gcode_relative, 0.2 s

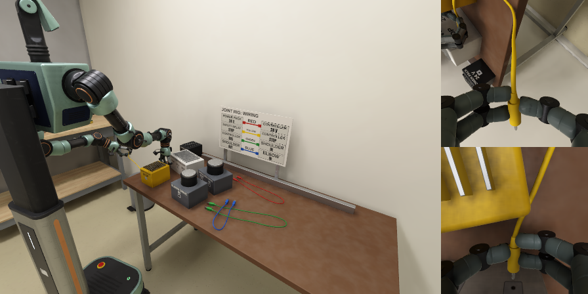R 553 -162 43, -2 2 -100, 39 92 1, 5, tips 0 -12 129, 12 9 130, -12 10 130. L 514 98 106, 61 -55 -57, 0 72 -69, 5, tips 0 12 128, 12 -10 130, -12 -11 130. Base. Camera -497 -976 717, 86 34 -38, 38 -92 2

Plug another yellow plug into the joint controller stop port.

T1 G91 G1 X1.8 Y-0.6 Z0.0 A-0.2 B0.0 C-0.3 S0.0
T2 G91 G1 X0.0 Y0.0 Z0.0 A0.0 B0.0 C0.0 S0.0
